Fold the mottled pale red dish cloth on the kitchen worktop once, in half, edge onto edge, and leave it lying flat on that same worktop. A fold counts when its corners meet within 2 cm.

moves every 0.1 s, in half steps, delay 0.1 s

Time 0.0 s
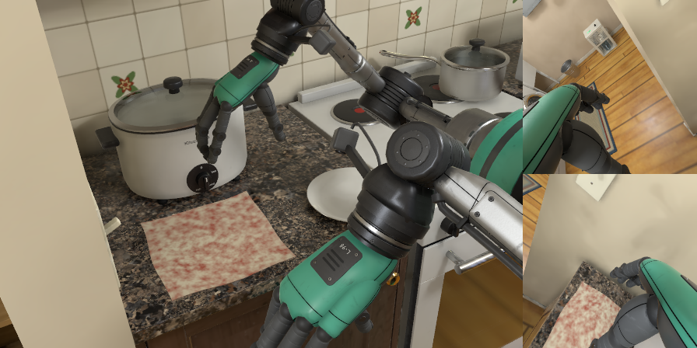C533 R488600428499600500410499456096t515488623i521606624m504606625r487607622l472604602e554610480 L506609338500600500590500543096t515512623i521394624m504394625r487393622l472396602e579581282

hold
R503494501 L503492501
R503480501e503484501 L503478501e507476503
R504462502e505464501 L503460501e516452507
R504444502499500503500e507448503 L504446502499500503500e518440510
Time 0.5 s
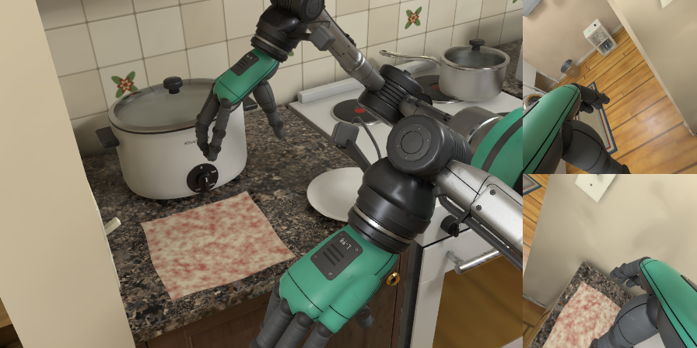C533 R488597428500600499410499455096t515488623i521606624m504606625r487607622l472604602e554609480 L506606338500600500590500543096t515512623i521394624m504394625r487393622l472396602e580580283

R505454501e507452503 L505452501e514452508
R503460501e507458503 L502460499e510460505
R497466499e507458503 L497466499e509460506
R497462499e508454505 L497464499e509456506
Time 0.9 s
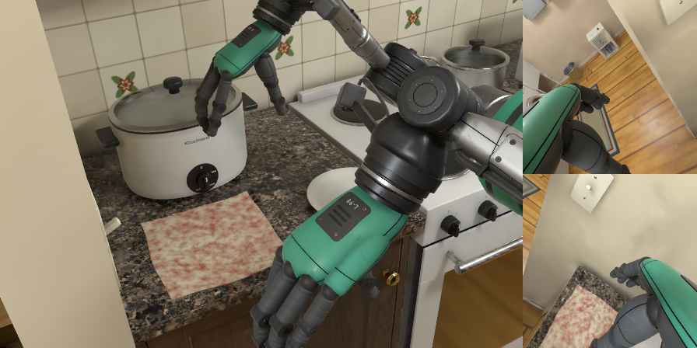C533 R489588428499600499411499455096t515488623i521606624m504606625r487607622l472604602e555599480 L507596338499600499590501543096t515512623i521394624m504394625r487393622l472396602e583569284

R500456500e509444504 L500458500e511450507
R501456502e509444504 L500456500e511450507
R500460500e509448504 L500460500e509454506
R497464499e508452505 L499466498e508456505
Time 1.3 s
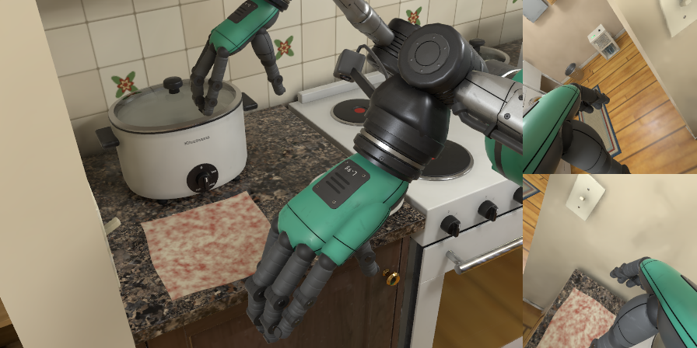C533 R489579428499600499411499455096t515488623i521606624m504606625r487607622l472604602e557588481 L507588339499600499590501543096t515512623i521394624m504394625r487393622l472396602e585560286

R497474499e507462503 L496474498502500499500e507460503
R497490499502500499500e501480502 Le504476502
hold
L500504500
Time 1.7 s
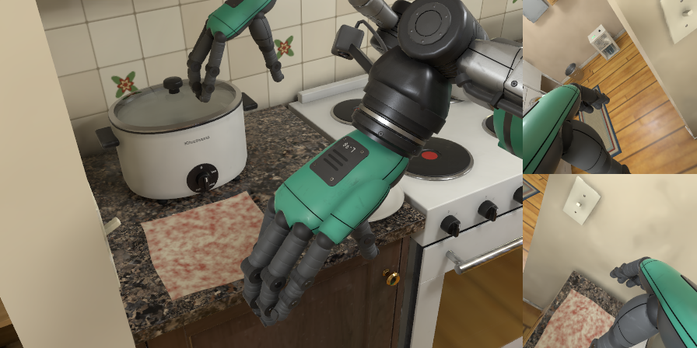C533 R489575428499600500411499455096t515488623i521606624m504606625r487607622l472604602e559580482 L506584338500600500590500543096t515512623i521394624m504394625r487393622l472396602e586552287

hold
hold
R495516510t500502501i500498501m500498500r500498500l500499501
R486538523500502500500t500507501i500493501m500492500r500492500l500495503
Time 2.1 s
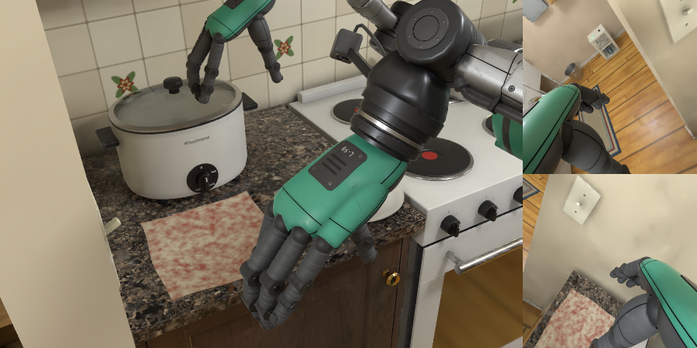C533 R488575428499600500411499455096t515488623i521606624m504606625r487607622l472604602e558580482 L506584338500600500590500543096t515512623i521394624m504394625r487393622l472396602e586552286

R472564535t500511501i500489501m500488500r500488500l500492504
R465580542t500512501i500487500m500488500r500488500l500492504
R459592544500502500500t500512500i500489500m500488500r500488500l501492504
R455594541t500512500i500489500m500488500r500488500l501493503
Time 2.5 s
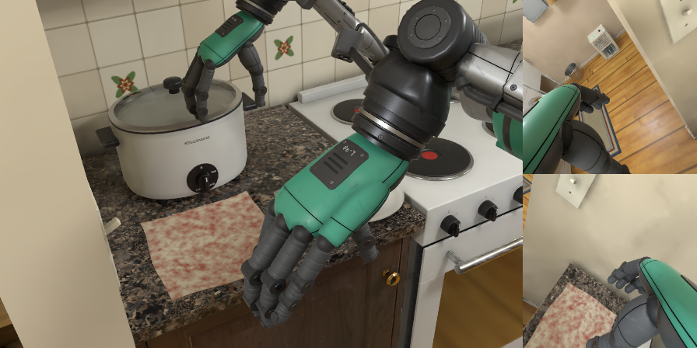C533 R482589435499600499410499456078t515500625i521592625m504593625r488593622l472596607e556595480 L506584338500600500590500543096t515512623i521394624m504394625r487393622l472396602e586552286

R453594538t500511500i500488500m500488500r500488500l500490502
R451594532501502502500t500512500i500488500m500488500r500488500l500488501
R450594526t500511500i500488500m500488500r500488500l500489500
R447596520501502502500t500510500i500493500m500489500r500490500l500489500
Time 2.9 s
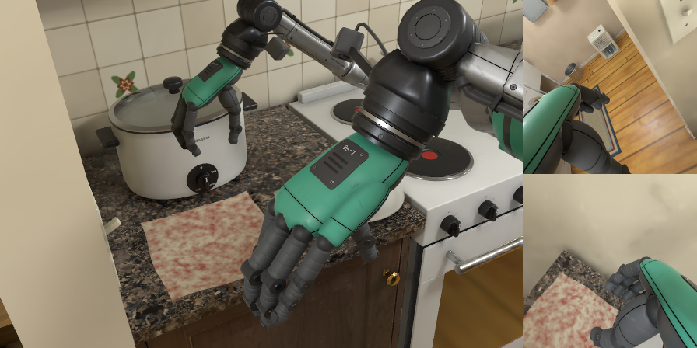C533 R472608442499600499409499458049t515514625i521578625m504578625r488578622l473582609e558607477 L506584338500600500590500543096t515512623i521394624m504394625r487393622l472396602e586552287

R446596514501502502500t500508500i500495500m500495500r500495500l500496500
R444596508t500503500i500496500m500497500r500497500l500496500
R444594501499502503500t500503500i500497500l500497500
R446594495t500506498i500496499m500497499
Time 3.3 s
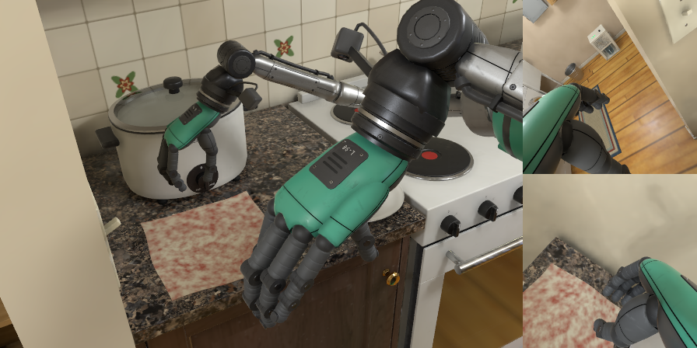C533 R461628445499600499409499458033t515523625i521570626m504571625r488571622l473575609e558612474 L506584338500600500590500543096t515512623i521394624m504394625r487393622l472396602e586552286

R445594486501502502500t500501500i500499500m500499500l500499500
R445590482501502502500l500499500
R447576478t500498501
R454560479i500501500
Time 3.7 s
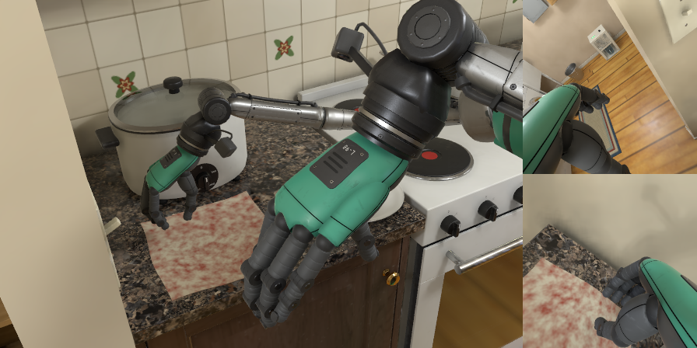C533 R449647442500600499409499459030t515524624i521569625m504569625r488570622l473573609e553616468 L506584338500600500590500543096t515512623i521394624m504394625r487393622l472396602e586552287

R464542482
R473528486
R484514493
hold
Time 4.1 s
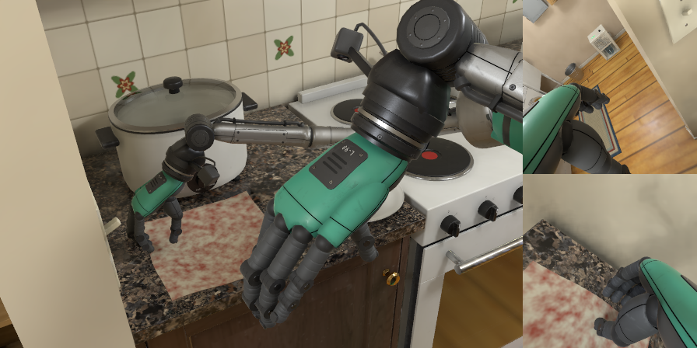C533 R442655438499600499409499459030t515524625i521569625m504569625r488570622l473572609e547619461 L506584338500600500590500543096t515512623i521394624m504394625r487393622l472396602e586552287

hold
hold
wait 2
R500496500
hold
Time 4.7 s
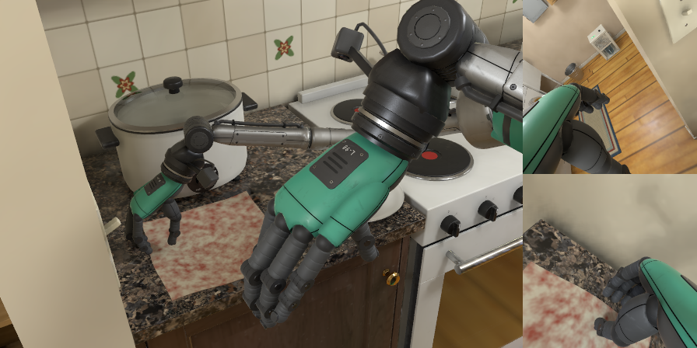C533 R442656438498600499409498460030t515524625i521569625m504569625r488570622l473572609e547619460 L506584338500600500590500543096t515512623i521394624m504394625r487393622l472396602e586552287

hold
hold
hold
Re502486511
Re502472522
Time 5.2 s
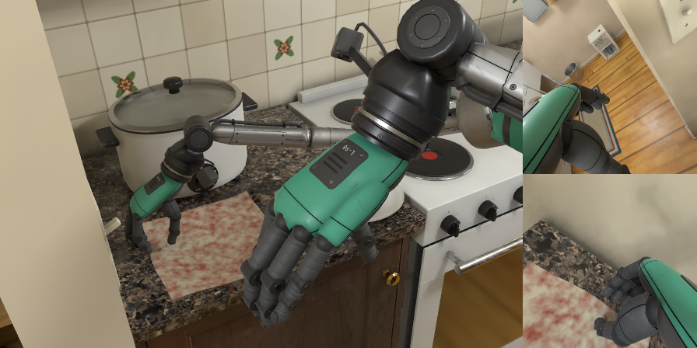C533 R442655438498600499409498460030t515524625i521569625m504569625r488570622l473572609e547619460 L506584338500600500590500543096t515512623i521394624m504394625r487393622l472396602e586552287

Re500464528
R501500502e501464525
Re502466522
R499498503
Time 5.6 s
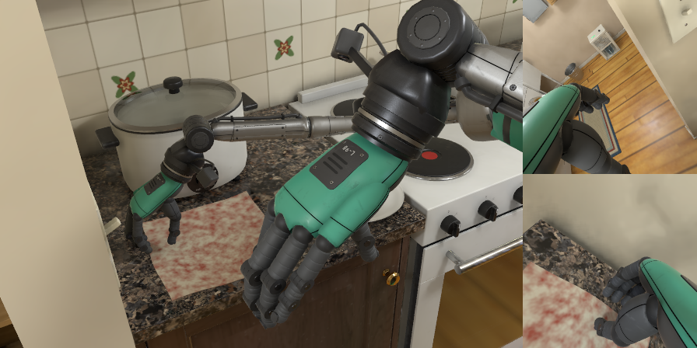C533 R442655438499600499409498460030t515524625i521569625m504569625r488570622l473572609e547613465 L506584338500600500590500543096t515512623i521394624m504394625r487393622l472396602e586552287

R501500502
hold
hold
hold
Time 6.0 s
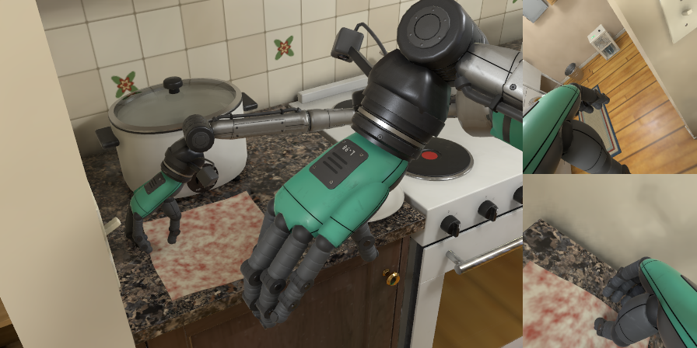C533 R442655438499600499409498460030t515524625i521569625m504569625r488570622l473572609e547610466 L506584338500600500590500543096t515512623i521394624m504394625r487393622l472396602e586552287

R499506498
R493518497501500502500
R491526496
R493528500
R498522501
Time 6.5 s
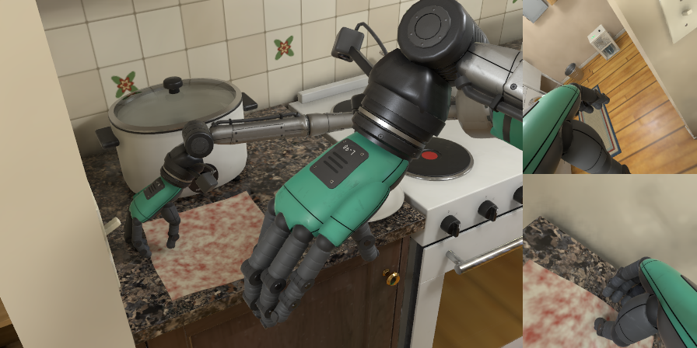C533 R441659438498600499409498460030t515524625i521569625m504569625r488570622l473572609e546612465 L506584338500600500590500543096t515512623i521394624m504394625r487393622l472396602e586552287

R500514500
R502508499
hold
R501508502t500502500i500499500r500496500l500496500 L498500501499500498500
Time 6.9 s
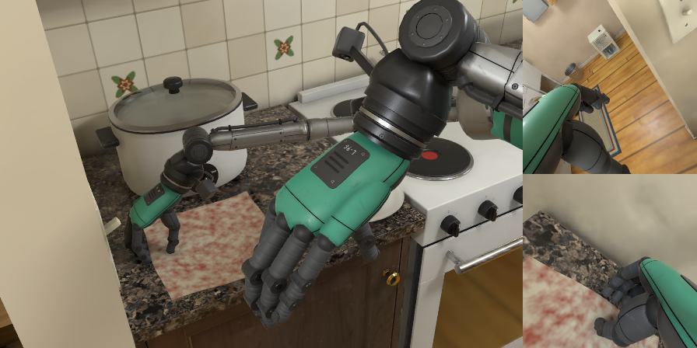C533 R441661438498600499409497460030t515525624i521569625m504569625r488570622l473572609e546613464 L507584338500600500590500543096t515512623i521394624m504394625r487393622l472396602e586552287

R504508502t501508498i500496499m500498499r500494500l500494500
R508508505t502514497i500493499m500496499
R508508505t502521494i500490497m500494498r500497500l500497500
R508506505t502516495r500498500l500498500
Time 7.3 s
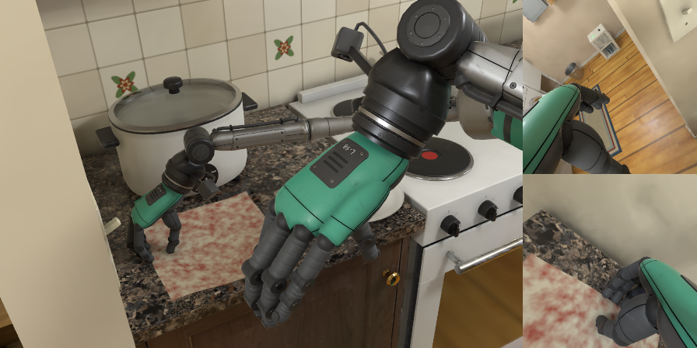C533 R441661438498600499409498460022t515530623i521566625m504568625r488565622l473567609e546613464 L506584338501600500590500543096t515512623i521394624m504394625r487393622l472396602e586552287

R509504504t501512496i500492498m500495499r500498500l500497500
R511504503m500496500r500497500
R509504504t500504499i500496500l500497500
R510506505t500504499i499495499m500497500r500497500l500497500
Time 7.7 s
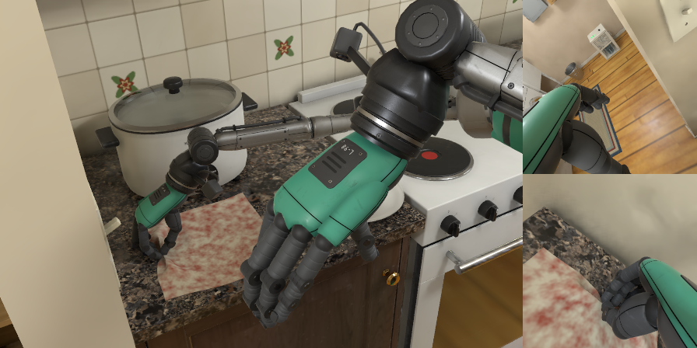C533 R443662439497600499409497460000t517547618i521558623m504561623r488562622l473564609e548612466 L506584338501600500590500543096t515512623i521394624m504394625r487393622l472396602e586552287

R510506505t501505499i499494499m500497500r500497500l500497500 L500500500
R510508505m500497500r500497500l500497500
R510508505t501506498i500493498m500497499r500497500l500497500
R510510505i500492498m500497499r500497500
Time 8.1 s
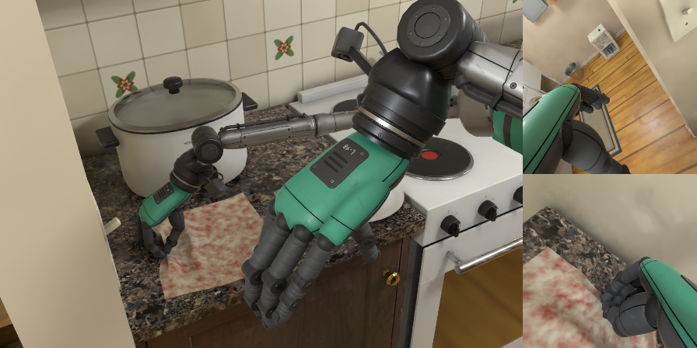C533 R444662439497600499408497460000t516549619i520558624m504558624r488559622l472560609e549612468 L506584338501600500590500543096t515512623i521394624m504394625r487393622l472396602e586552287

Rt501506498m500497499l500498500
Rm500497499r500498500
R503510501t501507497i500491497m500496499r500498500l500498500
Rt501508497
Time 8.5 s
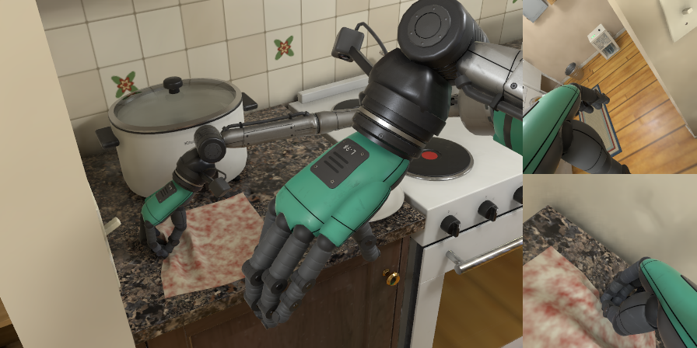C533 R445662440497600499408496460000t516549620i521557624m504557624r488555622l472557609e550611469 L507584338501600500590500543096t515512623i521394624m504394625r487393622l472396602e586552287

hold
Ri499491497r500499500l500499500
Rt501509496m501496499r500499500l500499500
R501500502499500503500i499490497
R505500504497500507500r500499500l500499500
R510496508495500515500m500496499
